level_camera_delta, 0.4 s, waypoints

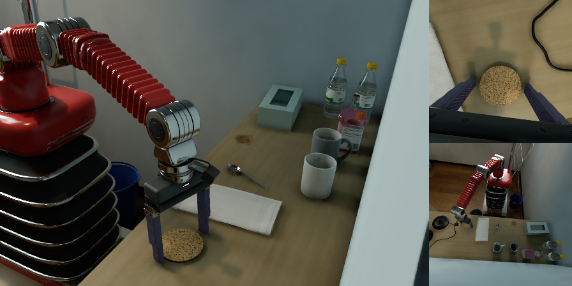R -55 585 619, 4 100 -5, -71 0 -70, 114. Camera 602, 1 49 87, 100 -2 0

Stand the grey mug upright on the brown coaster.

R528444536492494492500
